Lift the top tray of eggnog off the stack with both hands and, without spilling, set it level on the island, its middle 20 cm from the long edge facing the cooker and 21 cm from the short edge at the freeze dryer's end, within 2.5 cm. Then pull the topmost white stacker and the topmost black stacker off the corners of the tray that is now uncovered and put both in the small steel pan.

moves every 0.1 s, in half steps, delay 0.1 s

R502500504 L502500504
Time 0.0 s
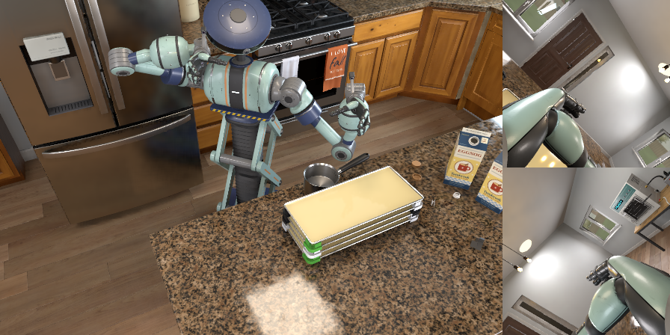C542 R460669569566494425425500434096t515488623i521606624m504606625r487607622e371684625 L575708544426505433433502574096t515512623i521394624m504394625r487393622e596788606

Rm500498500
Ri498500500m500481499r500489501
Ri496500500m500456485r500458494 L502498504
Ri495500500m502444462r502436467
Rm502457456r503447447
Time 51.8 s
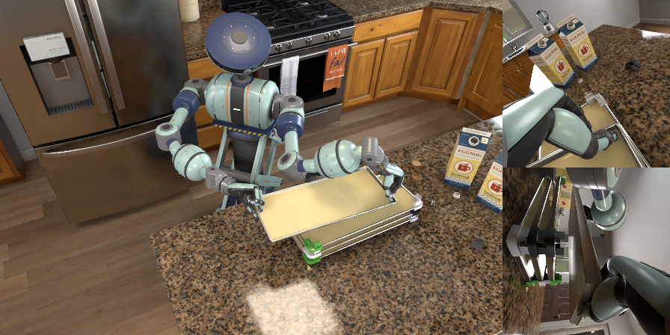C542 R499756481533535412588456516000t515539625i517550625m506545563r490543555e412746585 L612756502500599486407494463000t551472619i520458616m505457613r489457612e532750540

L496494504
R502488510
R502490510
R502490510
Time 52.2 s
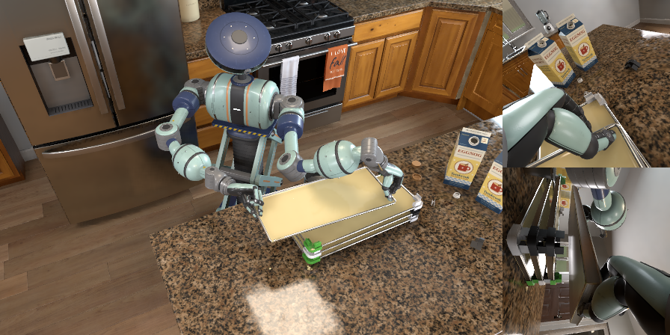C542 R498756481533535412588456516000t515539625i517550625m506545563r490543555e411746585 L612756502499599486407494463000t551472619i520458616m505457613r489457612e532750540

hold
hold
L497492506
hold
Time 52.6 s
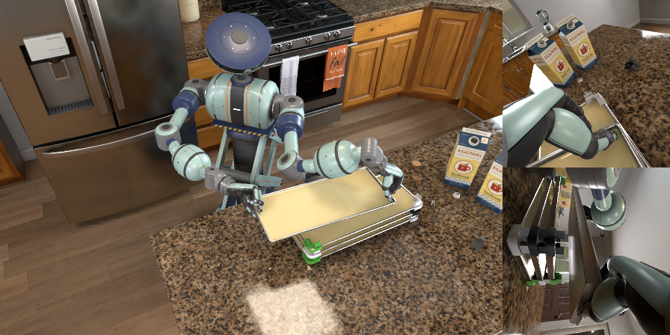C542 R498756481533535412588456516000t515539625i517550625m506545563r490543555e411746585 L612756502499599486407494463000t551472619i520458616m505457613r489457612e532750540

hold
hold
hold
hold
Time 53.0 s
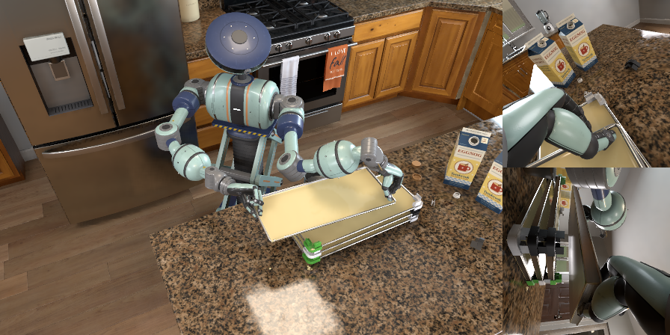C542 R498756481533535412588456516000t515539625i517550625m506545563r490543555e411746585 L611756502499599486407494463000t551472619i520458616m505457613r489457612e532750540

hold
hold
hold
hold
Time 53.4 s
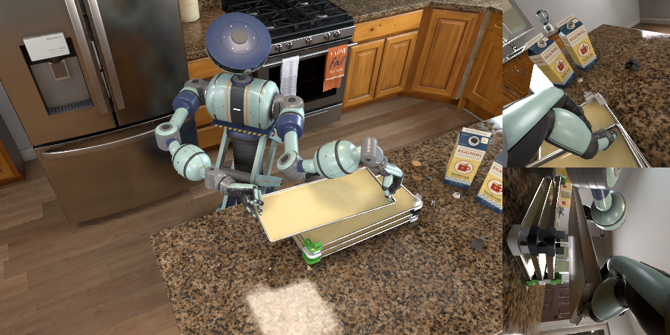C542 R498756481533535412588456516000t515539625i517550625m506545563r490543555e411746585 L611756502499599486407494463000t551472619i520458616m505457613r489457612e532750540

hold
hold
hold
hold
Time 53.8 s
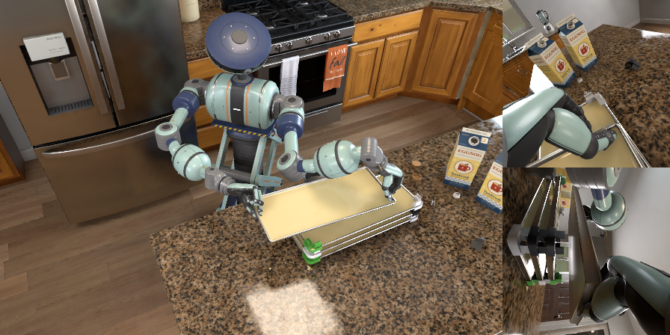C542 R498756481533535412588456516000t515539625i517550625m506545563r490543555e411746585 L611756502499599486407494463000t551472619i520458616m505457613r489457612e532750540

hold
hold
hold
hold
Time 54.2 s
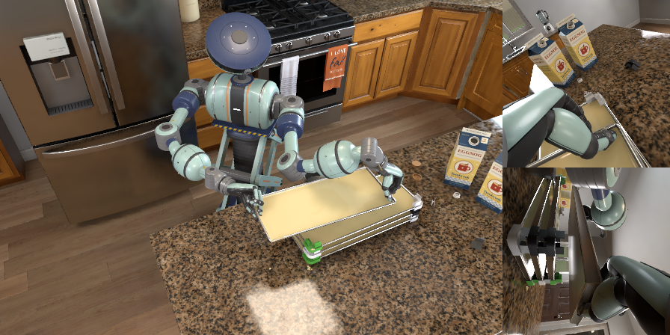C542 R498756481533535412588456516000t515539625i517550625m506545563r490543555e411746585 L611756502499599486407494463000t551472619i520458616m505457613r489457612e532750540

hold
hold
hold
hold
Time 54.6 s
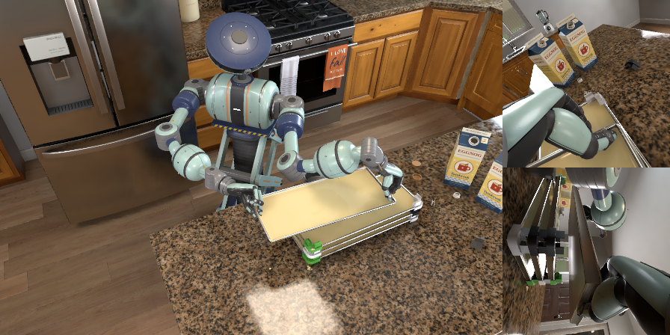C542 R498756481533535412588456516000t515539625i517550625m506545563r490543555e411746585 L611756502499599486407494463000t551472619i520458616m505457613r489457612e532750540

hold
hold
hold
L496492504
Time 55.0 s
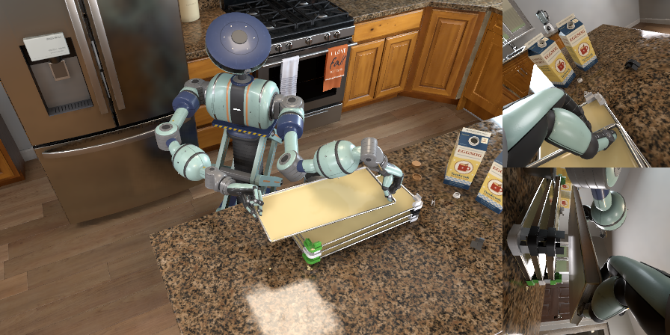C542 R498756481533535412588456516000t515539625i517550625m506545563r490543555e411746585 L611756502499599486407494463000t551472619i520458616m505457613r489457612e532750540

R502490510
R500490508500504500500
R500490508 L493492505
R499488510 L493492505
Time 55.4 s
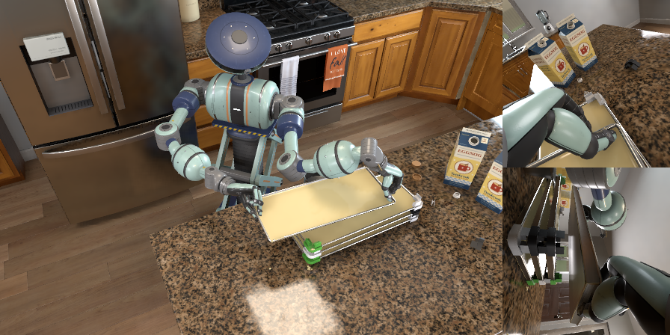C542 R498756481532535412588456515000t515539625i517550625m506545563r490543555e411746585 L611756501499599486407494463000t551472619i520458616m505457613r489457612e532750540

R498488509 L492492503
R496488507 L490492502500500500500
R495488509 L490492502
R493488510 L487492502
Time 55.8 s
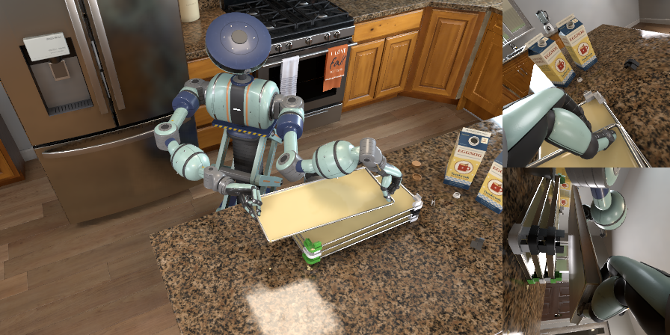C542 R496756481533535412588456515000t515539625i517550625m506545563r490543555e410746585 L610756501499599486407494464000t551472619i520458616m505457613r489457612e531750540

R492490509499504501500 L486492504
R490490508 L485492502499500501500
R489488509 L484492499
R488488508 L482492500
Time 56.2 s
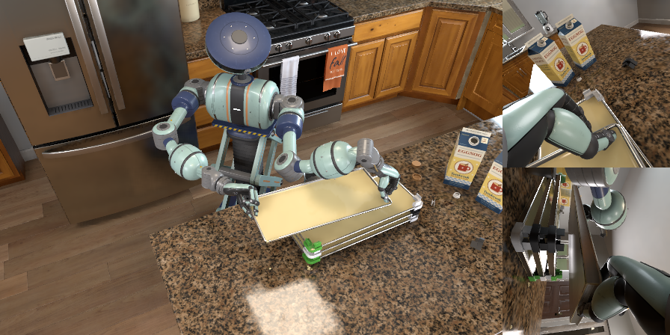C542 R494756481532535412589456514000t515539625i517550625m506545563r490543555e408746586 L607756500499599485407494464000t551472619i520458616m505457613r489457612e529751540

R486488509497504500500 L482490500500500500500
R485488508 L479490500
R485488508500504500500 L479492500
R483490509 L479492500500500500500
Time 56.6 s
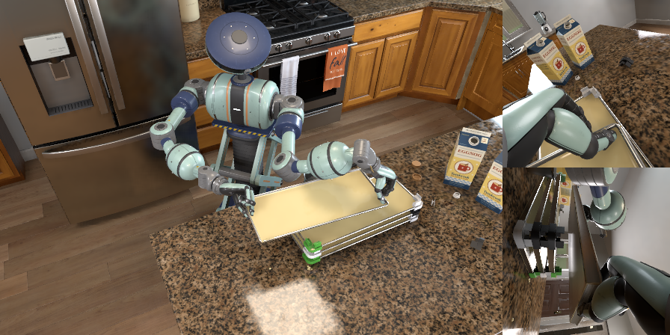C542 R490756481531535411589456513000t515539625i517550625m506545563r490543555e405746587 L603756499499599486406494465000t551472619i520458616m505457613r489457612e527751541

R483490509499504501500 L477492498
R482488508 L477492498
R481488507 L474492498497500500500
R481488507500504500500 L474490498
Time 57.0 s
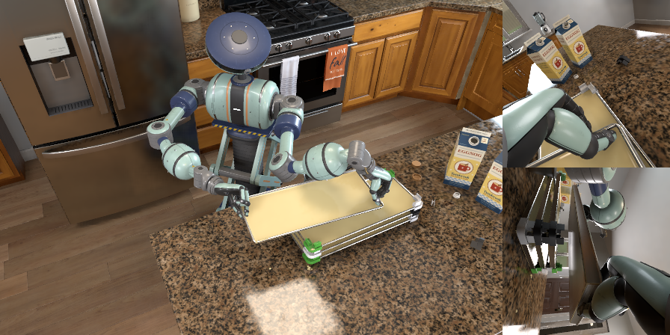C542 R485756481530535411589456513000t515539625i517550625m506545563r490543555e402746588 L599756497499599485406494467000t551472619i520458616m505457613r489457612e524752541

R481488510 L476490497500500500500
R481488510499504501500 L476492497
R482490508 L476492500500500500500
R481488507499504501500 L476492500
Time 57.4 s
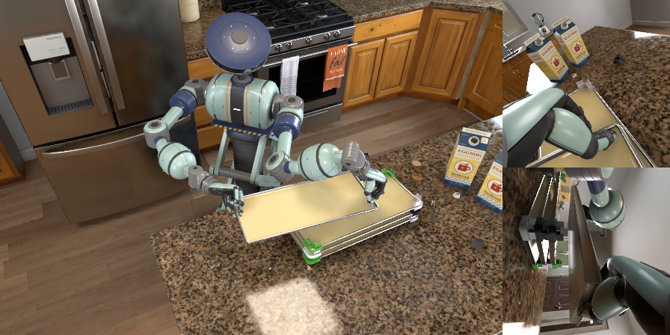C542 R481756481528535411589456511000t515539625i517550625m506545563r490543555e399746589 L595756496499599485406494468000t551472619i520458616m505457613r489457612e521752542

R481488507 L476492497499500501500
R482488508499504499500 L476492497
R482488508 L479490500500500500500
R483490509 L479492500
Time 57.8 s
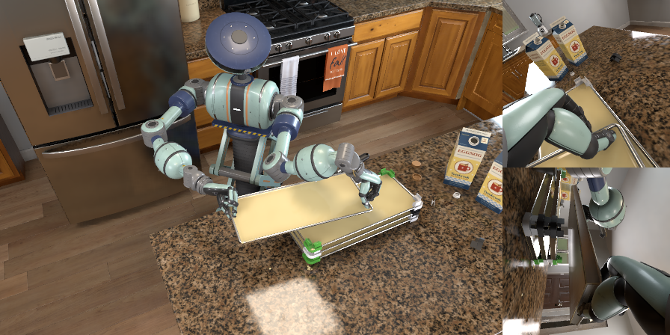C542 R475756480527535410589456510000t515539625i517550625m506545563r490543555e396746590 L589756494498599485405494469000t551472619i520458616m505457613r489457612e518752542

R485490508499504501500 L479492500500500500500
R485488508 L480492501
R488488508 L480492501
R488488508500504500500 L483492501500500500500
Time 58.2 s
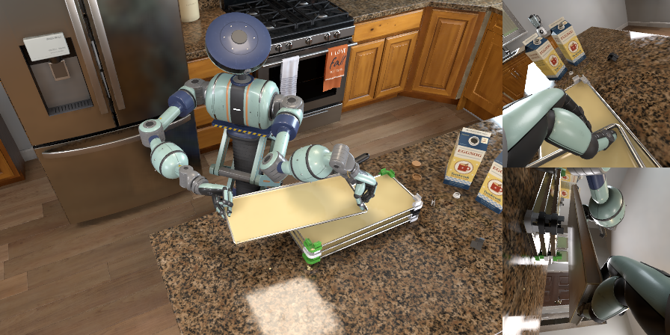C542 R472756480527535410589456509000t515539625i517550625m506545563r490543555e394746592 L586756493498599485405494470000t551472619i520458616m505457613r489457612e516753543

R489490509 L483492501
R490488508 L485492502
R493490507 L487492502
R493488507 L487492502
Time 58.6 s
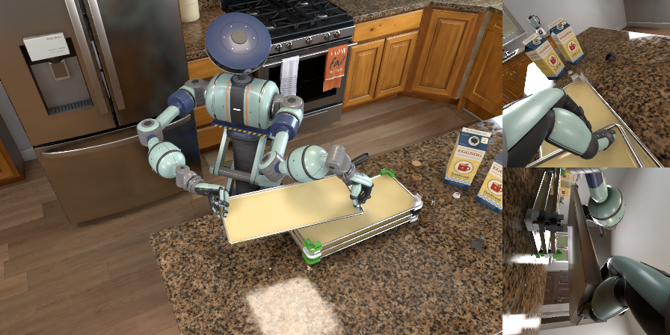C542 R468756480526535410589456508000t515539625i517550625m506545563r490543555e392746592 L583756492498599485405494471000t551472619i520458616m505457613r489457612e515753543

R495490509 L489490503499500501500
R498488509499504501500 L490490505
R498488509 L493492505
L493492505
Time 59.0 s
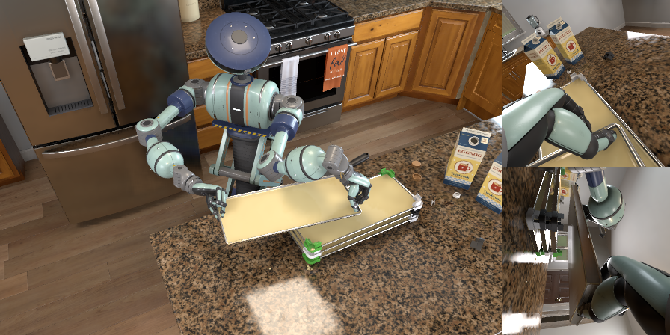C542 R466756480525535410589456508000t515539625i517550625m506545563r490543555e391746593 L581756491498599485404493472000t551472619i520458616m505457613r489457612e514753544

R500490508
L496492504
R502490507
hold
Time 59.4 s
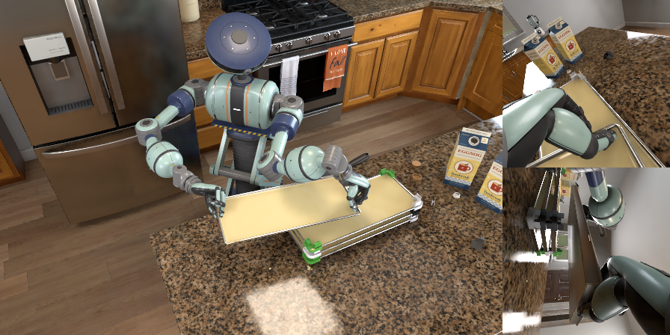C542 R466756480525535410590456508000t515539625i517550625m506545563r490543555e391746593 L580757491498599485404493472000t551472619i520458616m505457613r489457612e513753544

hold
hold
hold
hold
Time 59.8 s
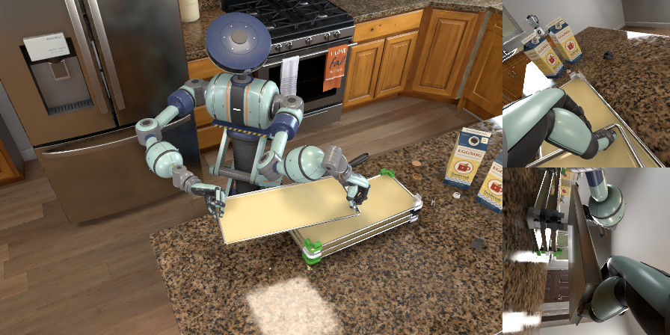C542 R466756480525535410590456508000t515539625i517550625m506545563r490543555e391746593 L580757491498599485404493472000t551472619i520458616m505457613r489457612e513753544

hold
hold
hold
hold
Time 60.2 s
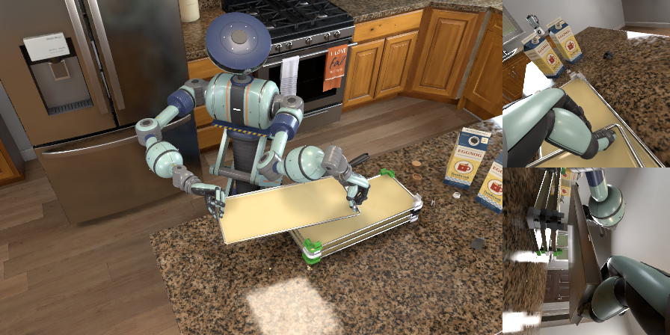C542 R466756480525535410590456508000t515539625i517550625m506545563r490543555e391746593 L580757491498599485404493472000t551472619i520458616m505457613r489457612e513753544

hold
hold
hold
hold
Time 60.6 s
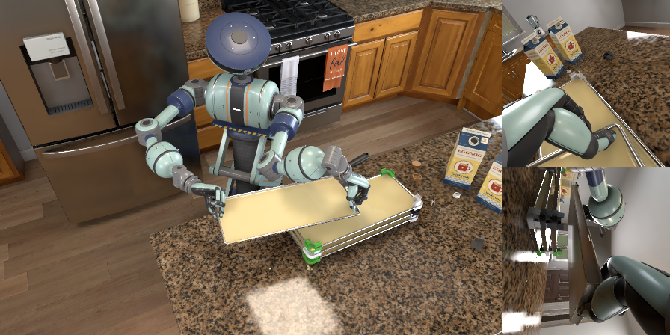C542 R466756480525535410590456508000t515539625i517550625m506545563r490543555e391746593 L580757491498599485404493472000t551472619i520458616m505457613r489457612e513753544

L497490506
R503488508 L497490506499498499500
hold
R503488508 L496492507
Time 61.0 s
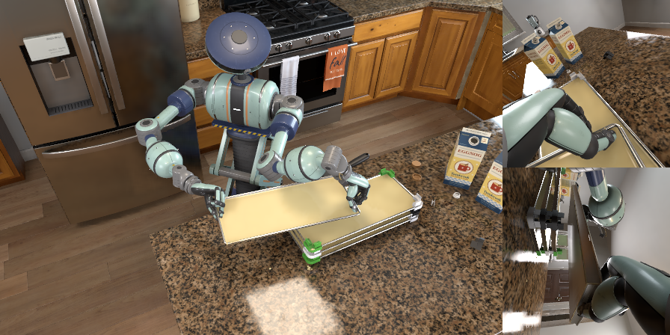C542 R466756480525535410590456508000t515539625i517550625m506545563r490543555e391746593 L580756491498599485404494472000t551472619i520458616m505457613r489457612e513753544

R500490508 L495492506
R499490507 L493492505
R498490509 L492490503
R498488509 L492490503e496490502
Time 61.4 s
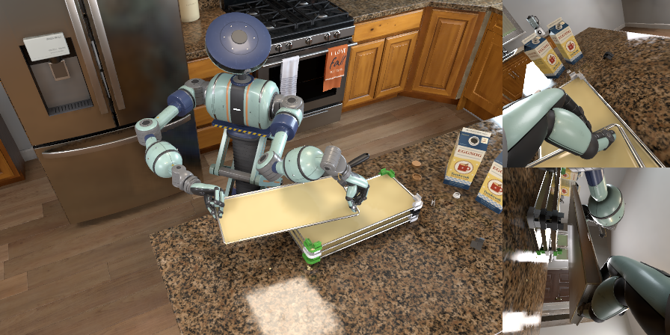C542 R465756480525535410590456508000t515539625i517550625m506545563r490543555e390746593 L579757490498599485404494472000t551472619i520458616m505457613r489457612e513753544

R496488507 L490490505499500499500
R493488507497504500500 L489490503
R492490509 L487492502
R490492508 L485492502499500501500
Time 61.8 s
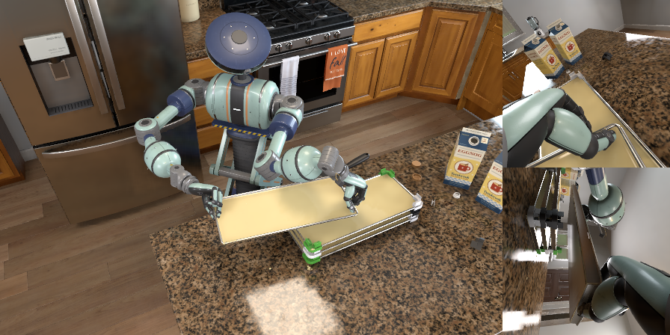C542 R463756480524534409589456507000t515539625i517550625m506545563r490543555e389747594 L577757490499599484404494472000t551472619i520458616m505457613r489457612e511753545

R489490506 L483492501
R488488508 L482490500
R486488509500504500500 L482490500e506504500
R485490508 L480490501500500500500e511508497
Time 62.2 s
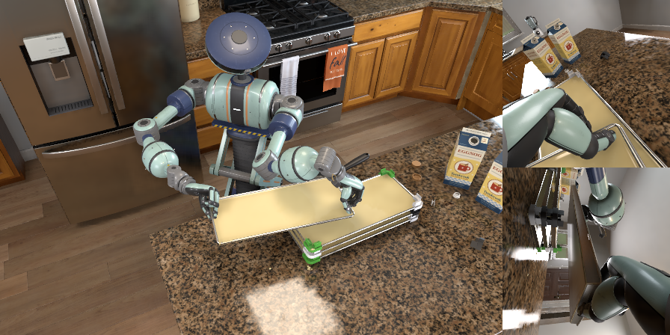C542 R459755480523534409589456507000t515539625i517550625m506545563r490543555e387747595 L574756488498599484404494473000t551472619i520458616m505457613r489457612e510753545

R485490508 L480492501e510508498
R483490507499504501500 L479492500499500501500
R482488508 L477492498
R482490508500504500500 L476492500500500500500
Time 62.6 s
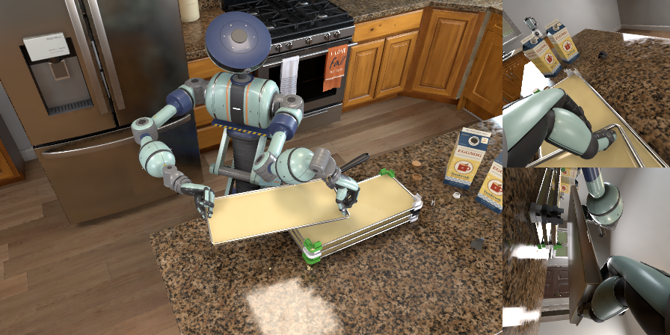C542 R455756480522534409590456506000t515539625i517550625m506545563r490543555e385747596 L570757487498599484404494475000t551472619i520458616m505457613r489457612e509755545

R481488507 L476490500e504500498
R481488507499504501500 L474490498500500500500e508502497
R482488508 L477492498e507502498
R482488508 L476490500499500501500e507500498
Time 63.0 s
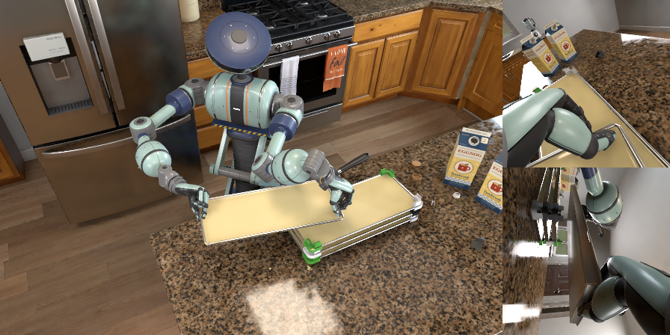C542 R450756480521534408590456504000t515539625i517550625m506545563r490543555e383747598 L565757485498599484403494476000t551472619i520458616m505457613r489457612e509756546

R481488510500504500500 L476490500e508498497
R482488508 L476492500500500500500e506496497
R481488507500504500500 L477492498e507498498
R481488507 L477492498499500501500
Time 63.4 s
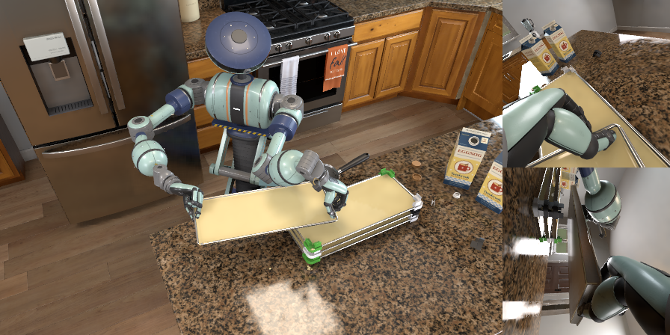C542 R445756480520534408590456503000t514539625i517549625m506545563r490543555e381747599 L560757484498599484403494477000t551472619i520458616m505457613r489457612e509758546

R482488508499504501500 L479490500
R482490508 L477490501500500500500
R483490507 L479490500e506492497
R486490506500504500500 L480492501e510494495
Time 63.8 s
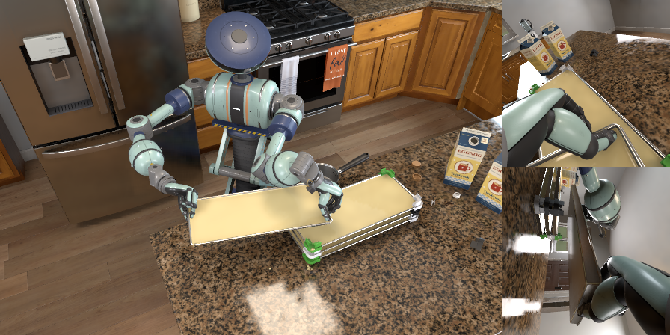C542 R440755480519534408590456502000t514539625i517549625m506545563r490543555e379747601 L555756482498599483402494479000t551472619i520458616m505457613r489457612e508758546

R488488508 L485492502499500501500e510494495
R489486509 L485490502e506490497
R489488509 L486492504
R490488508499504501500 L486492504
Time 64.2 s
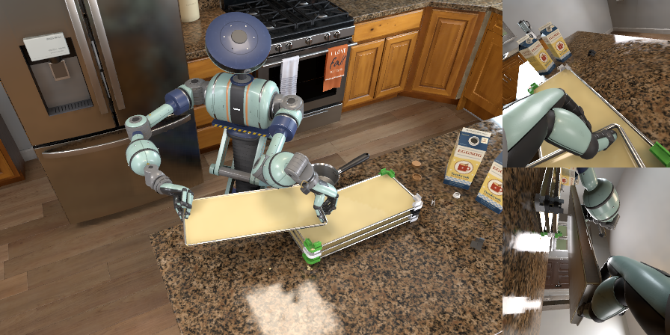C542 R436756480518534408590456501000t514539625i517549625m506545563r490543555e378747601 L551757481497599483402494480000t551472619i520458616m505457613r489457612e508759546

R492488506 L487490502
R493490507 L489490503500500500500
R495488509 L490490505
R496488507 L492490506
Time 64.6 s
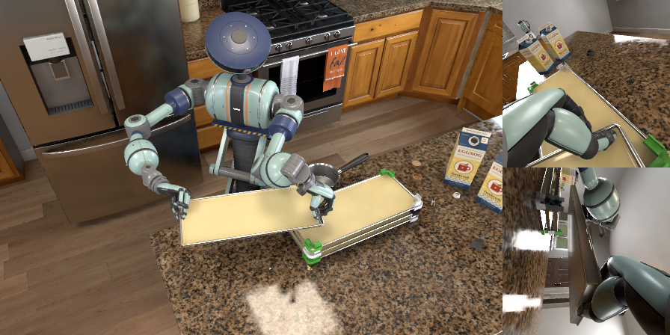C542 R434756480517534407590456500000t514539625i517549625m506545563r490543555e377747602 L549757480497599483402494481000t551472619i520458616m505457613r489457612e507758546

R499488507 L495490506
R500488508 L496492504
L497492506
R502488507
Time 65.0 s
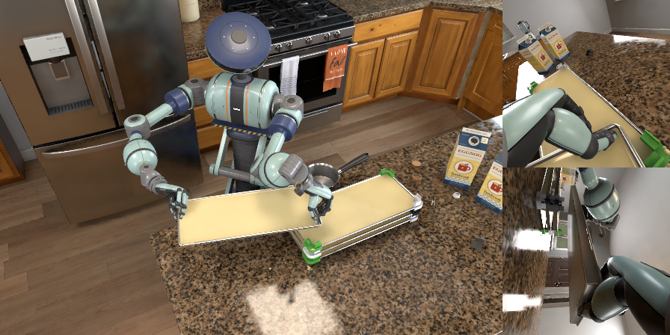C542 R433755480517534407590456500000t514539625i517549625m506545563r490543555e377747602 L548757479497599483402494481000t551472619i520458616m505457613r489457612e507758547

L499490507
hold
hold
hold
